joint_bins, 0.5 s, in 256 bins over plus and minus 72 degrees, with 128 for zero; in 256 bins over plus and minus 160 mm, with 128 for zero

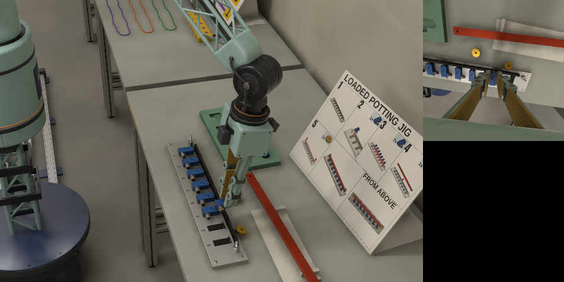R joints 53 59 71 -8 55 -49, 564 -768 944, -15 1 -99, 2 -100 -1, 20. Torso joints 227. Base. Camera 179 -1823 1957, 24 76 -60, 96 -29 2

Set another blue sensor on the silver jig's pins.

131 132 126 127 127 128 12 128 128 128 128
